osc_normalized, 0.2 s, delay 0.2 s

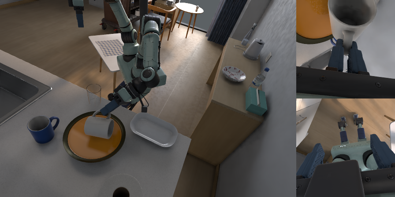R 297 22 279, 0 0 -100, 0 -100 0, 94. L 264 606 162, 81 11 -58, 42 57 70, 14. Camera 340 1069 710, -35 -63 -70, -93 34 15

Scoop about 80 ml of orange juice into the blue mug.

[0.000, 0.000, 0.000, 0.000, 0.000, 0.000, -1.00, -0.001, -0.005, -0.102, 0.000, 0.000, 0.000, 1.00]
